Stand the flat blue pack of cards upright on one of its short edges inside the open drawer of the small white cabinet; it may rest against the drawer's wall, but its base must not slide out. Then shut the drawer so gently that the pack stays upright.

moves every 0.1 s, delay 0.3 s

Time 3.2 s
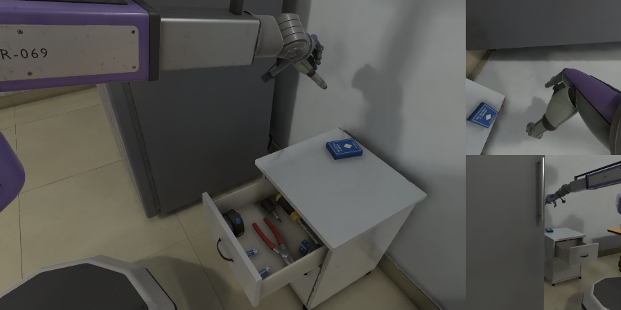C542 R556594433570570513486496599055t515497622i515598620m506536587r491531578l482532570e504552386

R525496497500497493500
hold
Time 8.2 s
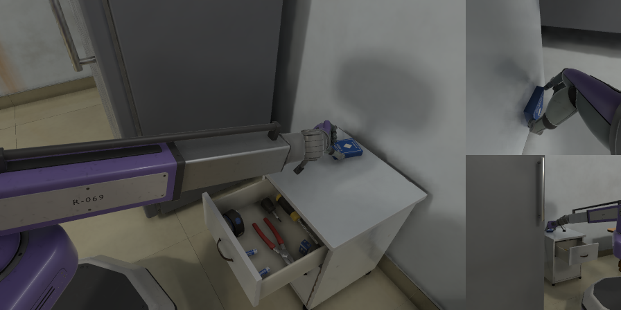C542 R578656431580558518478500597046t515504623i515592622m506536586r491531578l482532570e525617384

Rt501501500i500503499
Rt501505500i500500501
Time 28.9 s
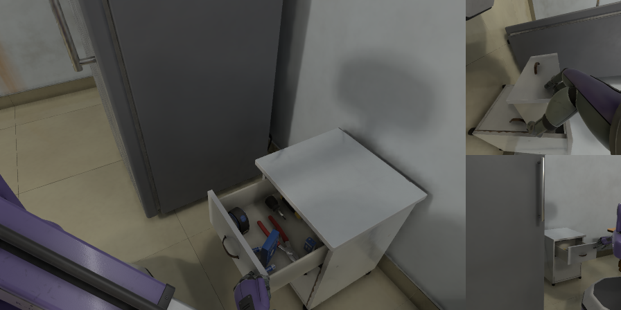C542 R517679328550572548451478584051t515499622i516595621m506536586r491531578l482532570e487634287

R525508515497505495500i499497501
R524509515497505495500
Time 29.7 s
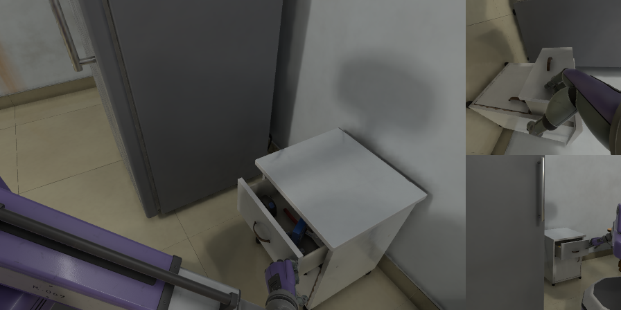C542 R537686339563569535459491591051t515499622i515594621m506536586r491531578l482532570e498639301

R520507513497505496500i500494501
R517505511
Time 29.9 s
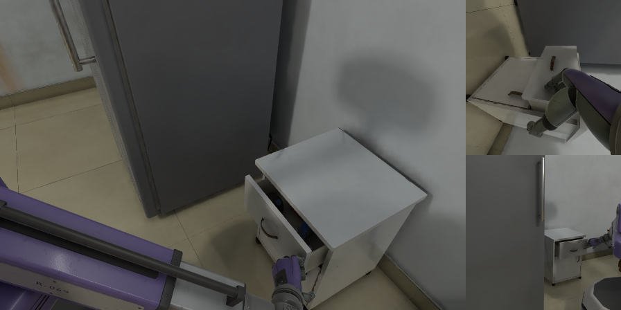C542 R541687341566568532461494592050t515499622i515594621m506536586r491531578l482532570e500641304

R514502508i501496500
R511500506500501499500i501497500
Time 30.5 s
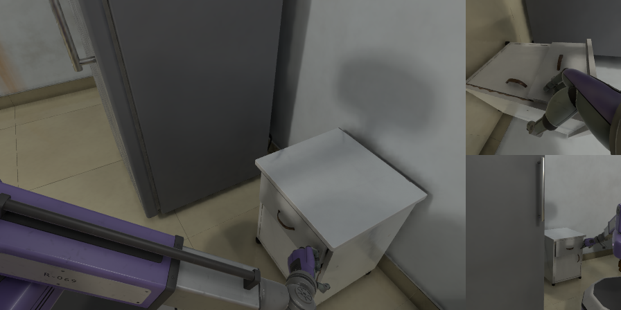C542 R553691348572565525467500595047t515500622i516587622m506536586r491531578l482532570e507643312

hold
Ri499498500
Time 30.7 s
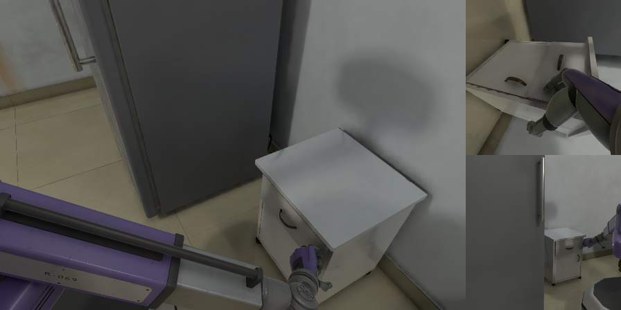C542 R555691350572565524468500595046t515500622i516586622m506536586r491531578l482532570e508644312

Ri499499500
Ri499500500
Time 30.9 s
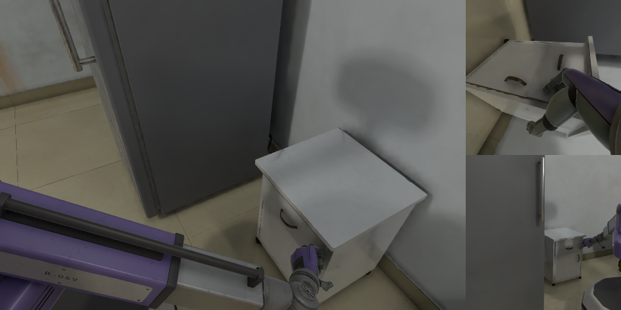C542 R556691350572565524468500595045t515500622i516584623m506536586r491531578l482532570e509644312

hold
R501500500i499501499
R502500501i498502499
R503499502
R503499502
R503499502
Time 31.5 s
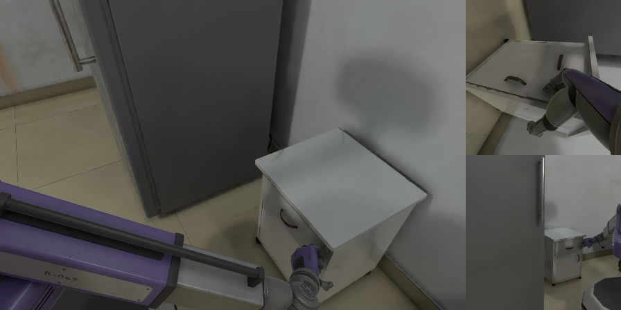C542 R556691350572565524468500595046t515500622i516585622m506536586r491531578l482532570e509644313

R503499502
R503499502i499500500
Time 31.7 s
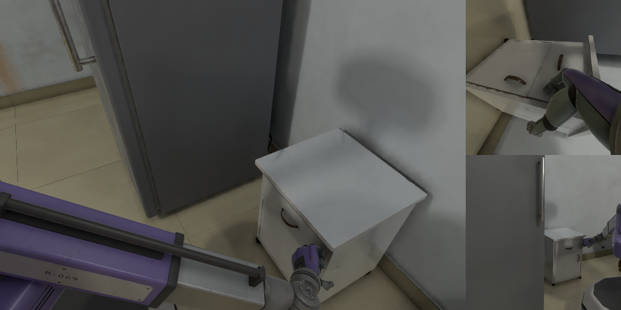C542 R556691350572565524468500595046t515500622i516585622m506536586r491531578l482532570e509644313

hold
R502499501
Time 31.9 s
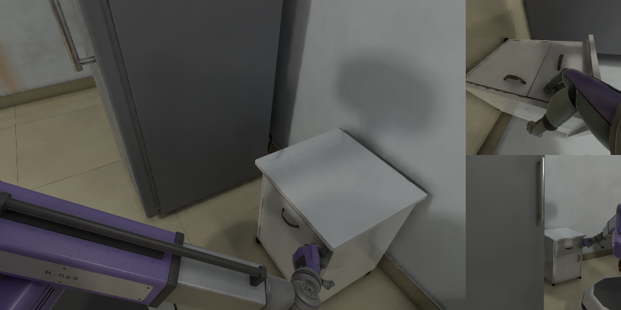C542 R557691350572565524468500595046t515500622i515585622m506536586r491531578l482532570e510644313

R503500501
R500499500500500500500i499500500
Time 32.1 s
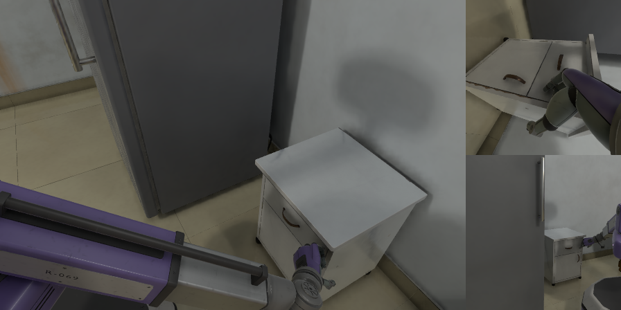C542 R557691351572565524468500595046t515500622i515585622m506536586r491531578l482532570e510644313

hold
R500500500i500499500
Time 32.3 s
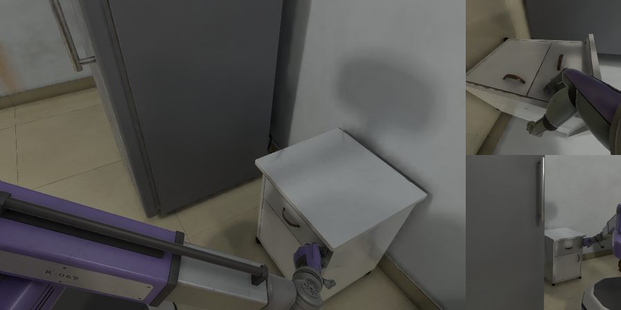C542 R557691351572565525468500595046t515500622i516585622m506536586r491531578l482532570e510644313

Ri500504500
Ri500505499
hold
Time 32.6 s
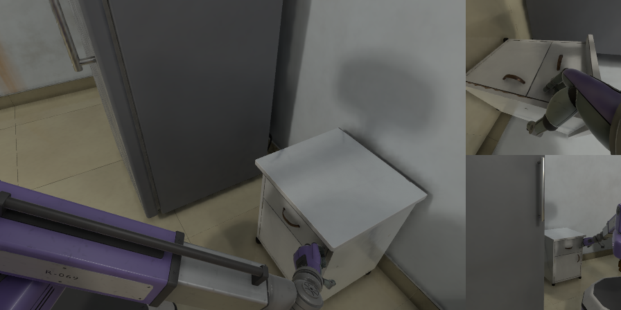C542 R557691351572565525467500595046t515500622i515585622m506536586r491531578l482532570e511644313

Ri500504499
Ri500502500
R498499499i500501500
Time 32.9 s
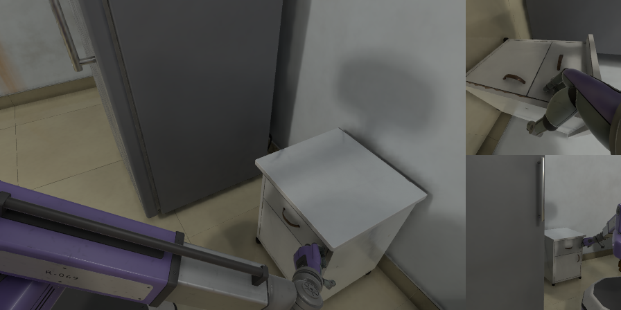C542 R557691351572565525468500595047t515500622i516587622m506536586r491531578l482532570e511644313

R491498495i500499500
R482495490i500502500
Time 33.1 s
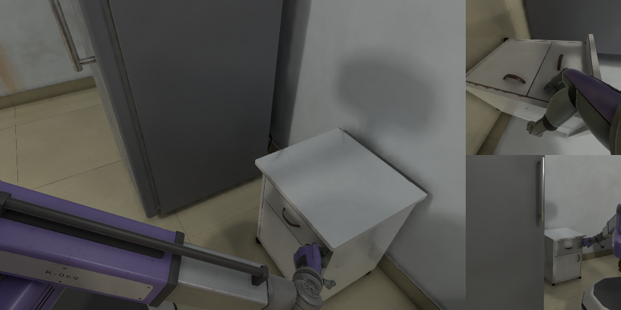C542 R557691351572565525468500595047t515500622i516588621m506536586r491531578l482532570e511644313

R474489486i499505500
R470484483
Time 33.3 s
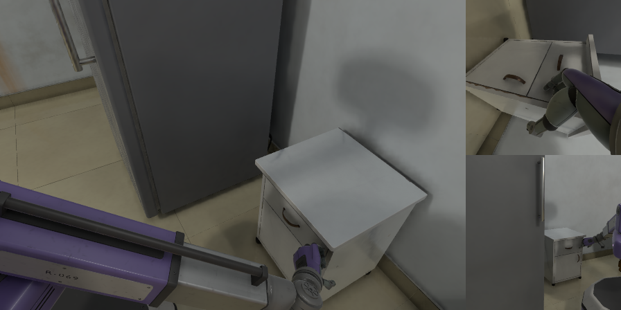C542 R557691351572565525468500595048t515499622i516589622m506536586r491531578l482532570e510644313

R471481484
R476482487i500501500
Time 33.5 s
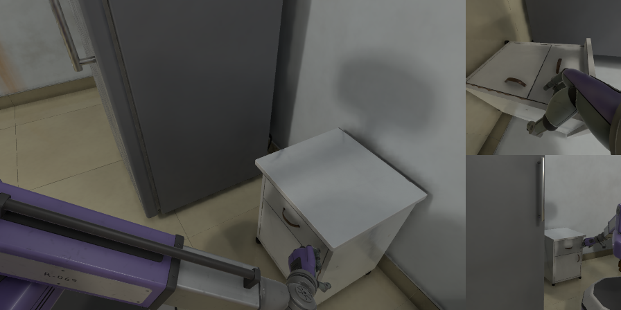C542 R552689348572565525468500595048t515499622i516590622m506536586r491531578l482532570e507643311

R487490493
hold
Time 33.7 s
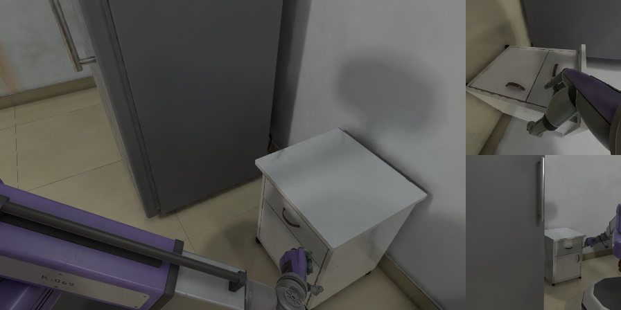C542 R546686344572565524468500595050t515499622i515594621m506536586r491531578l482532570e500640309

hold
hold
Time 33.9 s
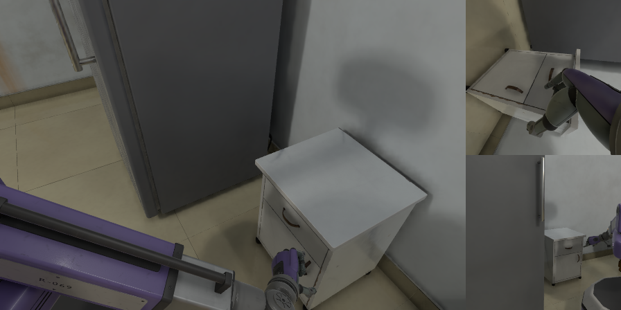C542 R541682342572565524468500595051t515499622i515594621m506536586r491531578l482532570e495636306

R500499500
hold
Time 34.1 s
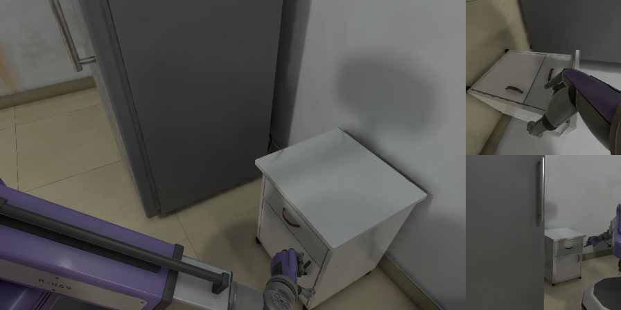C542 R541682342572565524468500595051t515499622i515594621m506536586r491531578l482532570e494635306

hold
hold
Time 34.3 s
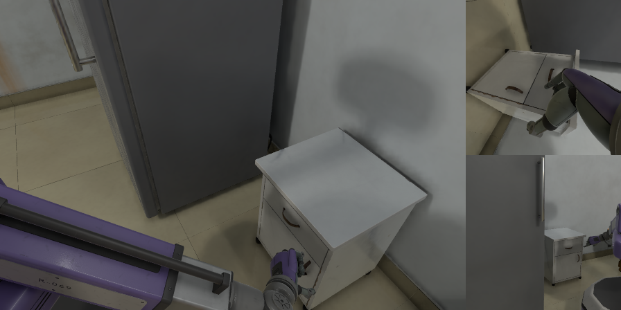C542 R541682342572565524468500595051t515499622i515594621m506536586r491531578l482532570e494635306

hold
hold
